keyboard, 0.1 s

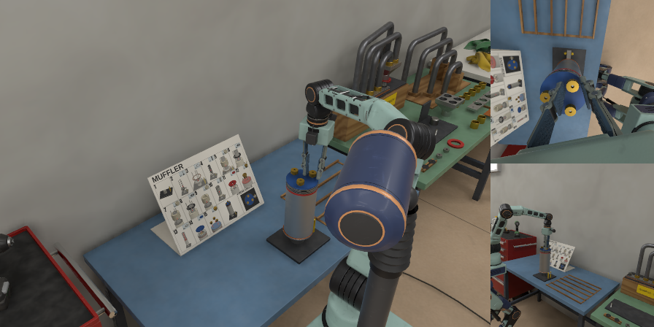R 217 831 1170, 1 100 1, 89 0 -46, 33. Base. Camera 1144, 0 57 82, 100 0 0

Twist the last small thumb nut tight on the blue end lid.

> q9
